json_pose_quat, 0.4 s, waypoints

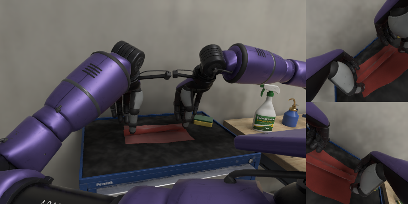R 802 137 57, 0 2 -100, 99 -12 0, 54, tips 26 41 217, 36 122 219, 7 122 219, -22 123 212, -48 126 191. L 798 381 60, 1 -2 -100, -99 12 -1, 68, tips 26 -34 218, 37 -129 219, 7 -129 219, -22 -130 213, -48 -133 191. Camera 12 541 431, 90 -29 -32, -29 -96 5
{"right": {"position": [0.802, 0.137, 0.057], "rotation": [0.005, -0.749, -0.662, -0.007], "gripper": 0.054, "thumb": [0.026, 0.041, 0.217], "index": [0.036, 0.122, 0.219], "middle": [0.007, 0.122, 0.219], "ring": [-0.022, 0.123, 0.212], "little": [-0.048, 0.126, 0.191]}, "left": {"position": [0.798, 0.381, 0.060], "rotation": [0.002, 0.664, -0.748, 0.008], "gripper": 0.068, "thumb": [0.026, -0.034, 0.218], "index": [0.037, -0.129, 0.219], "middle": [0.007, -0.129, 0.219], "ring": [-0.022, -0.130, 0.213], "little": [-0.048, -0.133, 0.191]}}

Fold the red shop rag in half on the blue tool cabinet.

{"right": {"position": [0.802, 0.137, 0.053], "gripper": 0.055, "thumb": [0.027, 0.041, 0.217]}, "left": {"position": [0.798, 0.381, 0.056], "middle": [0.007, -0.129, 0.220]}}
